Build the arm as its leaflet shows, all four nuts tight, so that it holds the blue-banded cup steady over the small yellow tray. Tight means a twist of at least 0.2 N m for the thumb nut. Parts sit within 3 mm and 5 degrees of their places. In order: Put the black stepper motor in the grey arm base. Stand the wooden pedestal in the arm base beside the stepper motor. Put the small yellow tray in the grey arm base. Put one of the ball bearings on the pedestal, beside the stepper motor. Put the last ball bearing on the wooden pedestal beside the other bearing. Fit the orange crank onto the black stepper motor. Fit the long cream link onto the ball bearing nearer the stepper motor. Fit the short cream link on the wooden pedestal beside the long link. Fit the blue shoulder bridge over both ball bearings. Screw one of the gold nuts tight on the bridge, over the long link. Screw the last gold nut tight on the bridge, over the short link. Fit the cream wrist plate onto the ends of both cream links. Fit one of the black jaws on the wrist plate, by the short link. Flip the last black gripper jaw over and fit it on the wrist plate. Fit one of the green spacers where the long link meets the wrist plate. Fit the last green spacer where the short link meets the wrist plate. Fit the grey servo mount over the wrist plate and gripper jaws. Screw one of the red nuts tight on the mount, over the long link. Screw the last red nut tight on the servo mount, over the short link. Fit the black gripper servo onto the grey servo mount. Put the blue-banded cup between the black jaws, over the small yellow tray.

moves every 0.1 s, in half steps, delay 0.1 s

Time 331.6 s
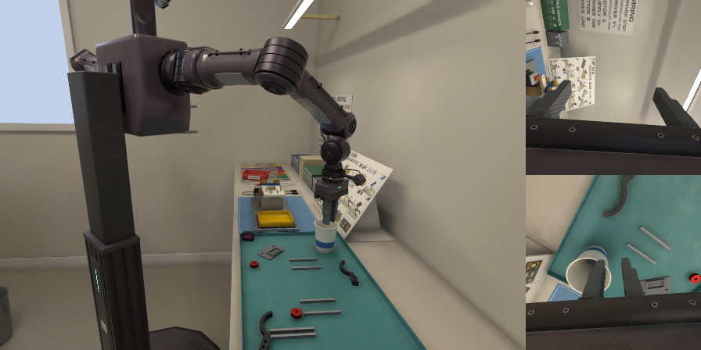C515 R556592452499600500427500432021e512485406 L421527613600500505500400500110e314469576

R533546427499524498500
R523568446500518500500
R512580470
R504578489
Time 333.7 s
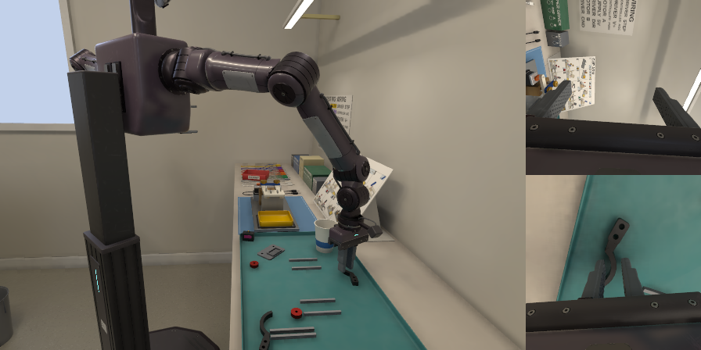C515 R564619435500600500415500447021e519491416 L421527613600500505500400500110e314468576

R499508498502500499500
hold
R496498498
R497498500500500500493
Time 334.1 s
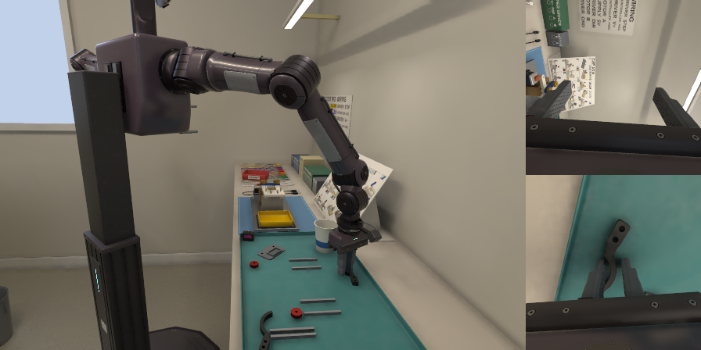C515 R564621435500600500415500447021e520492418 L421527613600500505500400500110e314468576

hold
hold
hold
R499498498500500500495
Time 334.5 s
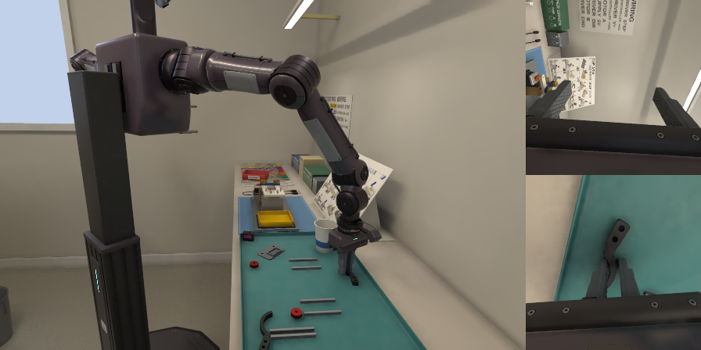C515 R564621435500600500415500447014e520492418 L422528613600500505500400500110e314468576

hold
R497498500500500500497
hold
R497500500500500500497
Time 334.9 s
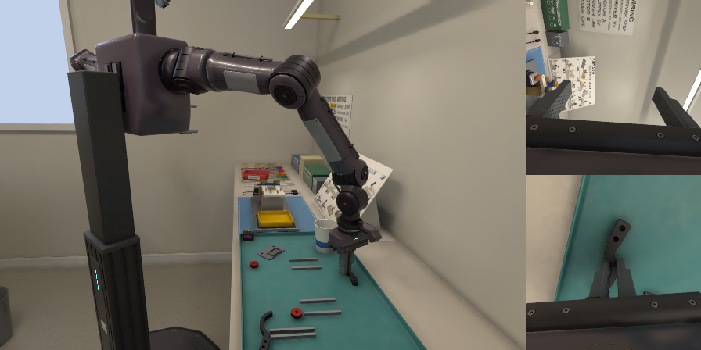C515 R564621435500600500415500447009e520492418 L421527613600500505500400500110e314468576

hold
R499498498
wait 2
R497476500
R497450500
R499430498
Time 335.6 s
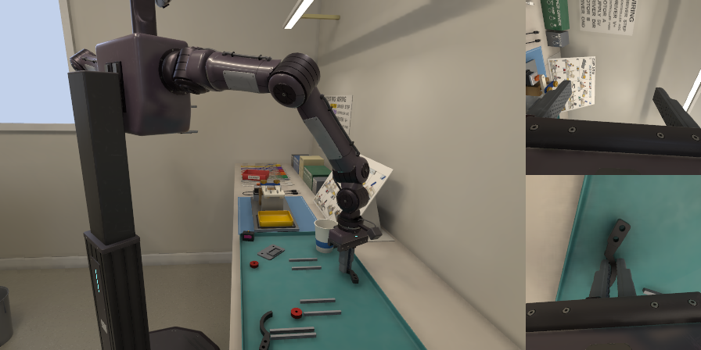C515 R564618435500600500415500447009e519491417 L422528613600500505500400500110e314468576

R497416500500498500500
R492412509500490500500
R489418522500478500500
R483438539500458500500
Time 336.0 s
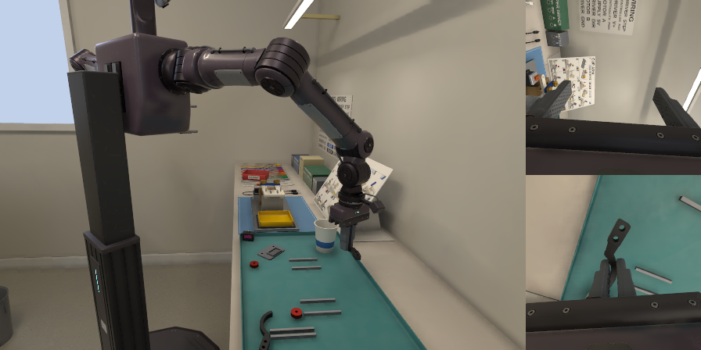C515 R563598437500600500420500441009e511485405 L421527612600500505500400500110e314468576

R476458556500440500500
R473474563500434500500
R475482564498432501500
R472484564498432501500
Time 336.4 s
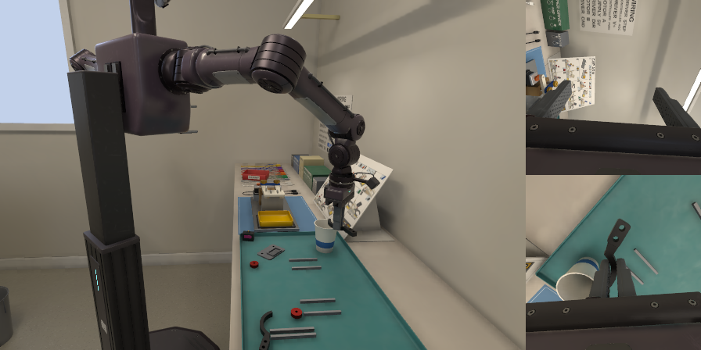C515 R559591448501600500450500413009e510484405 L421528613600500505500400500110e314469576

R473484563500434500500
R472486561500434500500
R473486563500434500500
R473488563501434502500
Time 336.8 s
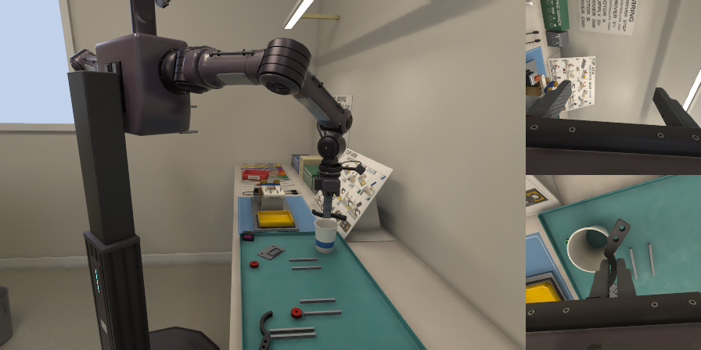C515 R553588462501600500500500400009e514485408 L421527613600500505500400500110e314468576

R475488561501434502500
R472488561500434500500
R475488561502434499500e525500537 Le501504502
R473490563500434500500
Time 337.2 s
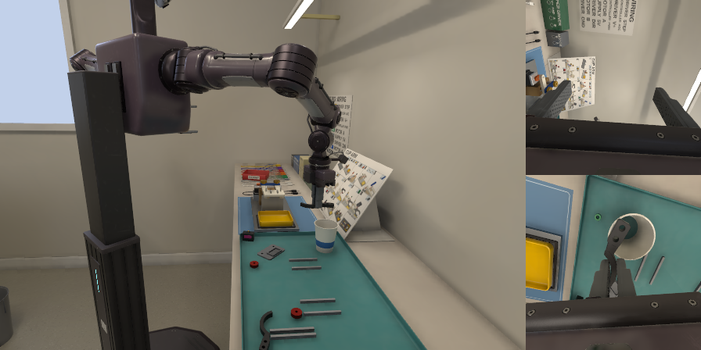C515 R548586476500600500549500413009e518486414 L421528613600500505500400500110e314468576

R475490561500434500500
R472494561500434500500
R475492561502434499500
R475492561500434500500
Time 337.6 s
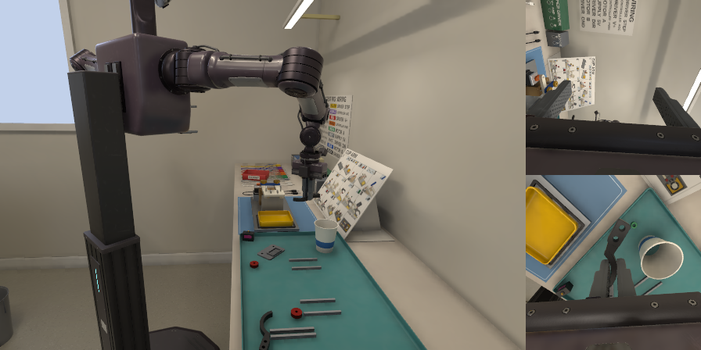C515 R542584490500600500585500448009e524486423 L421528613600500505500400500110e314468576

R475494561500434500500
R475494561500434500500
R475496561500434500500e520494563
R475496561500434500500
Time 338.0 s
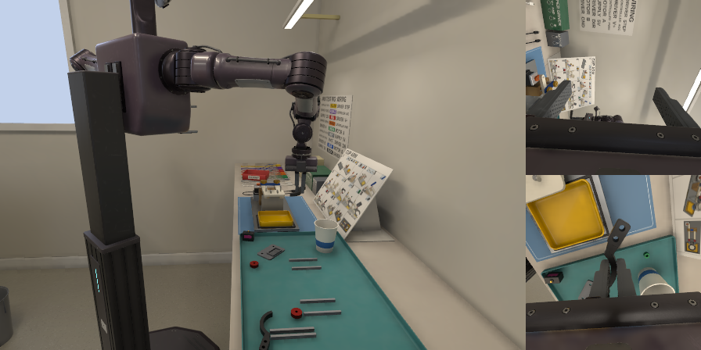C515 R537583504500600500600500496009e528487434 L421528613600500505500400500110e314468576

R475496561500432500500
R474498560500432500500
R474502557502436499500
R480514545502450499500
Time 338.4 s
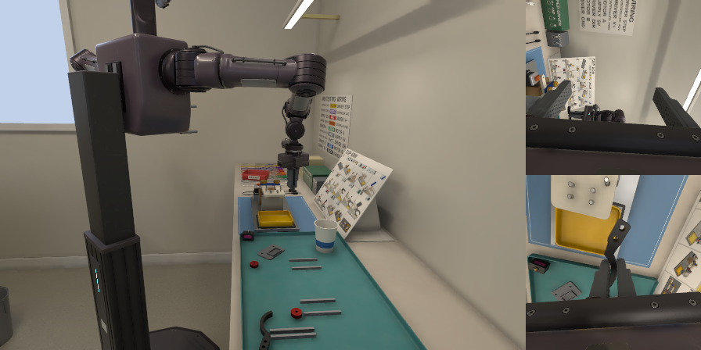C515 R532583518501600500589499546009e531486448 L421528613600500505500400500110e314468576

R487524531500464500500
R491518515501480502500
R497506503
hold
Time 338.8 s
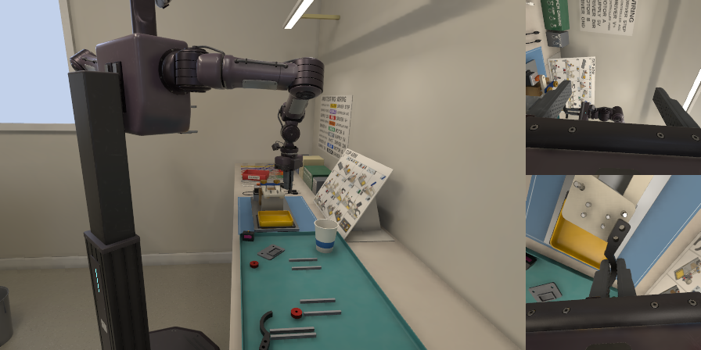C515 R529587524500600500576499565009e532487456 L421528613600500505500400501110e314468576

hold
hold
hold
hold
R502498496
